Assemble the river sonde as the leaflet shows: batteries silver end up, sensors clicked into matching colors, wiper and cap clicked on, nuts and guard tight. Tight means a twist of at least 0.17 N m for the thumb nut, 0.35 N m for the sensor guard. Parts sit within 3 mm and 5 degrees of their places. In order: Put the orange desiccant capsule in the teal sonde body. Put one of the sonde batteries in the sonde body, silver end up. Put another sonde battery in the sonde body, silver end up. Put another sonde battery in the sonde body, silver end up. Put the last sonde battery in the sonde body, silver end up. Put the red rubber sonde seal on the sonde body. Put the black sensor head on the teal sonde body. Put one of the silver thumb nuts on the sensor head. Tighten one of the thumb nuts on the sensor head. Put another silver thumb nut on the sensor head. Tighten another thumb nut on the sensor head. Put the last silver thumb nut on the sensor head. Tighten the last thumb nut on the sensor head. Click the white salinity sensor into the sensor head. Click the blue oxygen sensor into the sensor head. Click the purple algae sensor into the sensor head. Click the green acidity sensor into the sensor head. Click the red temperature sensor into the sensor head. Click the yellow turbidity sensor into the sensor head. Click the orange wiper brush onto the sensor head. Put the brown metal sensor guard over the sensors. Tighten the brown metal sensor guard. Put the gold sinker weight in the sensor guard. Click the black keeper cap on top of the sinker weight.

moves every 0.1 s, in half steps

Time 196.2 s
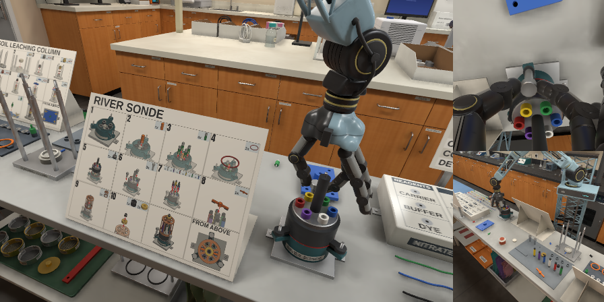C530 R559583372499600500582500443018t500478676i530603673m500520678r470605672e476434351

R498498499500546500500i500498501r500496502
R498498499500516500500i500498501
Ri500496502r500496502
hold
Rt500509497i500499500m500485495r500498501
R498500499500500500500t500503499i500502499m500495499r500501499
Rt500499500m500501500r500502499
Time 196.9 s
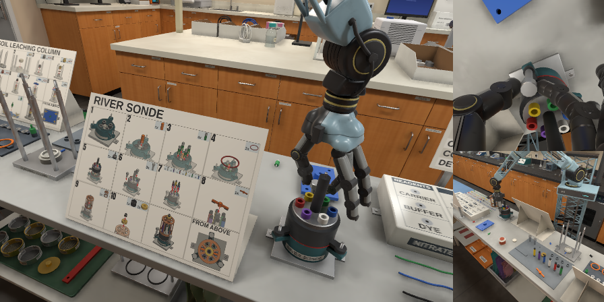C530 R558583372500600500568500427020t500478676i530599675m500521679r470600674e475435354

hold
Rt500499500
Rt500499500m500500499
Rt500496500m500503500
Rt500495500m500504500
Rt500497500m500503500
Ri500512493m500501500r500511493
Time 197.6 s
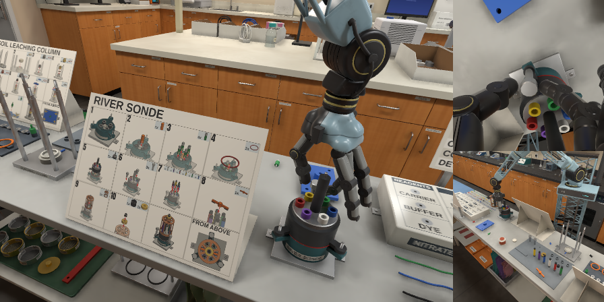C530 R558583372500600500568500427030t500473676i530600674m500526678r470601674e475435354

R500498500500492500500i500516490r500516490
R500498500500462500500i500515490r500516489
R502500501500430500500i500511491r500512490
R502500501500416500500i500509492r500505495
R500500500500414500500i500507494r500507494
